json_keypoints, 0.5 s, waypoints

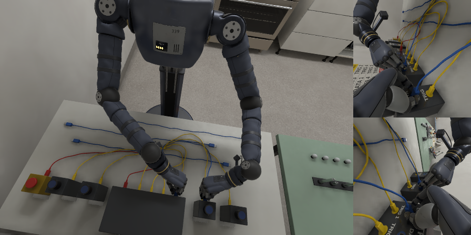R 624 124 94, 63 6 -78, -11 99 -1, 1, tips 18 39 124, 15 64 127, 7 45 63, -10 43 56, -22 42 51. L 625 253 93, 63 -7 -77, 11 99 -1, 1, tips 19 -37 124, 16 -62 125, 7 -45 63, -10 -43 56, -22 -42 51. Base. Camera 697 86 850, -49 -1 -87, -14 99 7
{"right": {"points": [548.7, 116.9, 187.3, 625.1, 113.6, 94.3, 622.8, 134.1, 94.0], "thumb": [18.2, 38.9, 124.2], "index": [15.1, 63.6, 126.6], "middle": [6.7, 45.4, 62.8], "ring": [-10.0, 42.5, 56.0], "little": [-21.7, 42.0, 50.8]}, "left": {"points": [549.8, 262.3, 185.6, 626.4, 264.1, 92.6, 624.1, 242.9, 92.8], "thumb": [18.5, -36.9, 123.7], "index": [15.7, -61.6, 125.4], "middle": [6.9, -44.7, 62.9], "ring": [-10.2, -42.9, 55.8], "little": [-21.8, -41.8, 50.9]}, "base": [0.0, 0.0, 0.000]}

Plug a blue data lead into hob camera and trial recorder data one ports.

{"right": {"points": [553.0, 117.3, 186.0, 630.0, 109.9, 93.2, 627.1, 137.8, 92.8], "thumb": [18.0, 31.8, 124.2], "index": [14.6, 68.9, 126.3], "middle": [6.6, 45.4, 63.8], "ring": [-10.5, 42.1, 56.7], "little": [-21.0, 41.2, 51.4]}, "left": {"points": [550.7, 262.5, 183.3, 628.0, 268.4, 90.6, 625.1, 239.8, 90.8], "thumb": [18.1, -29.7, 124.0], "index": [15.3, -67.9, 125.8], "middle": [6.8, -44.2, 63.3], "ring": [-10.3, -43.1, 55.4], "little": [-21.2, -41.1, 51.2]}, "base": [-0.1, 0.0, 0.000]}
